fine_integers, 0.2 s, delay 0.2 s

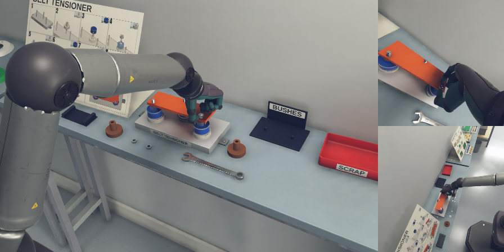R 620 -71 958, -2 -1 -100, 100 0 -2, 9, tips 17 30 107, 18 64 108, 6 44 73, -10 40 66, -21 39 59. Base. Camera -100 -523 1641, 64 43 -64, 52 -85 -6
62018,-7087,95833,-22211,-22155,332,924,1749,2969,10660,1767,6429,10811,617,4357,7345,-975,4038,6579,-2095,3881,5851,0,0,0

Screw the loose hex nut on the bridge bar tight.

62370,-7153,96184,-10127,-29715,-19,911,1747,2952,10668,1742,6426,10813,632,4360,7363,-978,4041,6591,-2084,3881,5884,-3,-10,-1
